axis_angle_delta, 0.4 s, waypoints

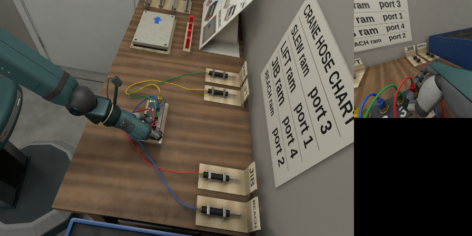R 647 -71 55, 59 43 -68, 57 -82 -3, 11, tips 18 29 106, 18 65 108, 7 45 64. Camera 614 -436 653, 15 55 -83, 99 -9 11

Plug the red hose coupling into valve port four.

position: -2.1 -1.6 1.3; rotation: 0.00 0.02 -1.00 2.3; gripper: 2.3; thumb: -0.1 -1.1 0.1; index: -0.1 1.2 0.0; middle: 0.0 -0.1 0.9
